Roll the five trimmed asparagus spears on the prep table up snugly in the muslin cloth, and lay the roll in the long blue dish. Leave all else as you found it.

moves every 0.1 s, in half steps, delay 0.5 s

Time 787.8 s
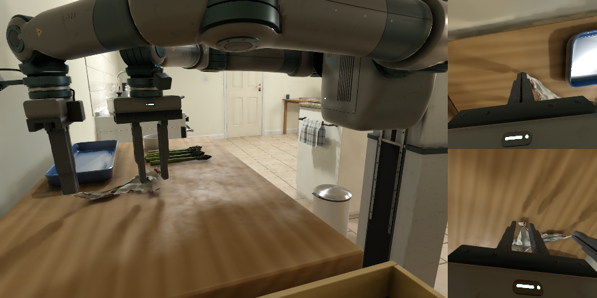C514 R460551386500600500411500455035e491479466 L425550369503600501471500596002e504476342

R503514502
R503514502
R502512504
R502512504
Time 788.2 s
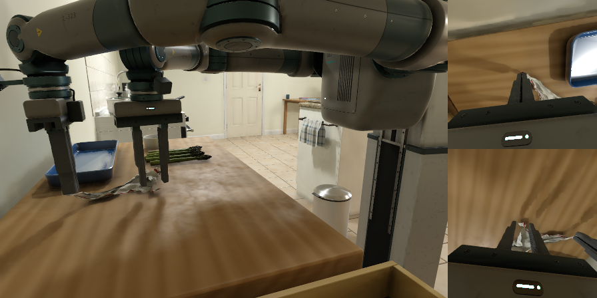C514 R460553386500600500411500455035e491480466 L425550369503600501471500596002e504476342

R501510506
hold
R502502504
hold
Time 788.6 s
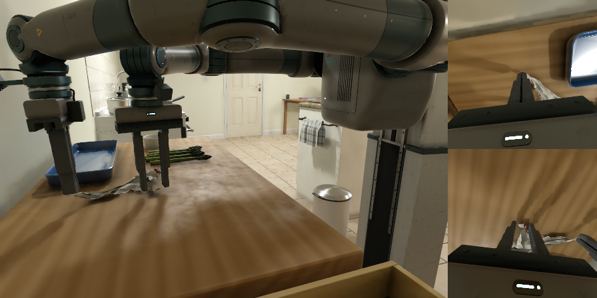C514 R460556386500600500411500455035e491481466 L425550369503600501471500596002e504476342

hold
hold
R501498503500500500492
R499498502500500500483
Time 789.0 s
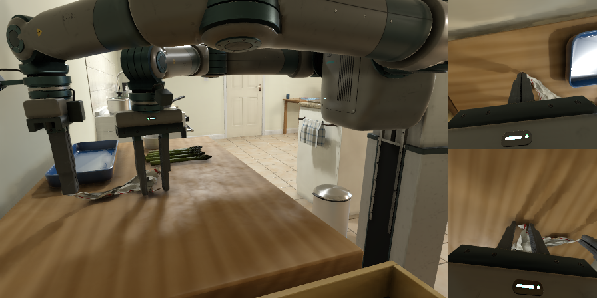C514 R460558386500600500411500455035e491483466 L425550369503600501471500596002e504476342

hold
R500498500500500500491
R499498502
R499498502
hold
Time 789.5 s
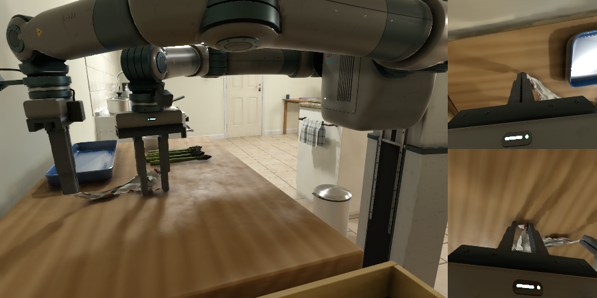C514 R460558386500600500411500455027e491483466 L425550369503600501471500596002e504476342

hold
hold
R502496501500500500495
hold
